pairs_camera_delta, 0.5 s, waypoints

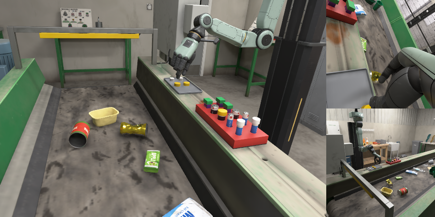R 87 -164 1126, -22 82 52, -53 35 -77, 21, tips 19 28 149, 20 84 150, 8 53 89, -14 49 79. Base. Camera 590, 5 -91 -41

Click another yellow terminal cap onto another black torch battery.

position x=-10 y=+6 z=+49 rotation rx=-1.3 ry=-5.4 rz=+1.4 grip=-1 thumb thumb_x=+0 thumb_y=+0 thumb_z=+0 index index_x=+0 index_y=+0 index_z=+0 middle middle_x=+0 middle_y=+0 middle_z=+0 ring ring_x=+0 ring_y=+0 ring_z=+0 | base forward=+0 left=+0 turn_left=+0.0
